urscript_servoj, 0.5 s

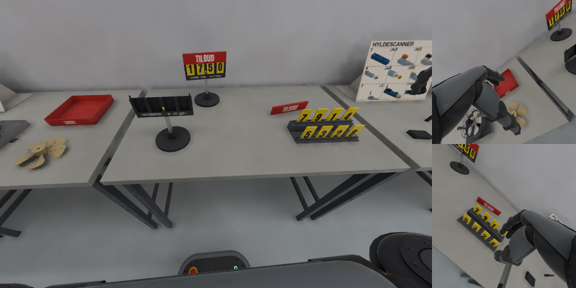R joints 55 134 -51 97 134 -64 -19, 422 -579 274, 0 0 -100, 99 10 0, 40, tips 16 18 123, 26 75 125, 6 75 124, -13 40 66. L joints 28 95 21 91 92 -101 9, 468 524 372, 0 0 -100, -100 0 0, 96, tips 17 13 122, 29 -106 123, 6 -107 125, -18 -107 121. Torso joints 556. Base. Camera 129 -6 459, 67 -5 -74, -8 -100 0
servoj([0.9624, 2.3341, -0.8869, 1.6898, 2.3390, -1.1165, -0.3387]) # right
rq_move(148) # right
set_thumb([0.016, 0.018, 0.123]) # right
set_index([0.026, 0.075, 0.125]) # right
set_middle([0.006, 0.075, 0.124]) # right
set_ring([-0.013, 0.040, 0.066]) # right
servoj([0.4913, 1.6590, 0.3666, 1.5797, 1.6032, -1.7653, 0.1633]) # left
rq_move(0) # left
set_thumb([0.017, 0.013, 0.122]) # left
set_index([0.029, -0.106, 0.123]) # left
set_middle([0.006, -0.107, 0.125]) # left
set_ring([-0.018, -0.107, 0.121]) # left
set_torso([0.556])
set_base([0.000, 0.000, 0.0000])

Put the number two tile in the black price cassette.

servoj([0.9651, 2.3372, -0.8920, 1.6883, 2.3429, -1.1164, -0.3446]) # right
rq_move(149) # right
set_thumb([0.017, 0.018, 0.123]) # right
servoj([0.4958, 1.6622, 0.3575, 1.5823, 1.6056, -1.7612, 0.1667]) # left
set_base([-0.002, 0.000, 0.1227])
